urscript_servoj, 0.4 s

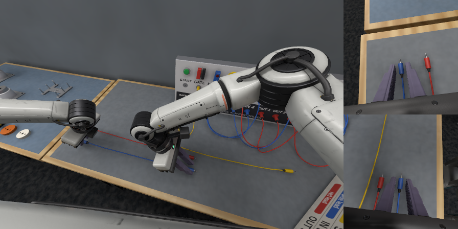R joints 95 -10 -116 93 -76 94 17, 301 -43 31, -8 -54 -84, -99 15 0, 24. L joints 99 63 -125 123 -121 92 -33, 370 420 31, 8 54 -84, 99 -15 0, 24. Torso joints 382. Base. Head 6 50. Camera 147 8 507, 65 7 -76, 10 -99 0
servoj([1.6559, -0.1731, -2.0275, 1.6221, -1.3209, 1.6463, 0.2980]) # right
rq_move(208) # right
servoj([1.7210, 1.1013, -2.1826, 2.1518, -2.1157, 1.6142, -0.5759]) # left
rq_move(208) # left
set_torso([0.382])
set_base([0.000, 0.000, 0.0000])
set_head([0.1008, 0.8640])

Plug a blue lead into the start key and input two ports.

servoj([1.6276, -0.1840, -2.0524, 1.6006, -1.3418, 1.6267, 0.2944]) # right
servoj([1.6681, 1.0927, -2.1700, 2.1312, -2.1482, 1.5955, -0.5642]) # left
set_base([0.000, 0.000, 0.0001])
